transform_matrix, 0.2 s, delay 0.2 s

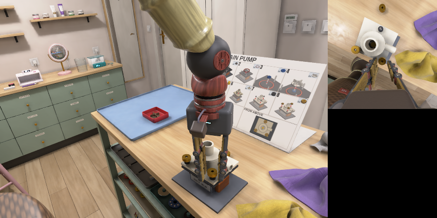R 525 -120 101, 1 0 -100, 47 -88 1, 32. Camera 209 -385 466, 54 73 -42, 77 -63 -11
matrix: 0.884 0.467 0.012 0.525 0.467 -0.884 -0.004 -0.120 0.009 0.009 -1.000 0.101; gripper: 0.032

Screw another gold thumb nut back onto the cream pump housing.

matrix: 0.168 0.986 0.011 0.532 0.986 -0.168 0.002 -0.126 0.004 0.011 -1.000 0.101
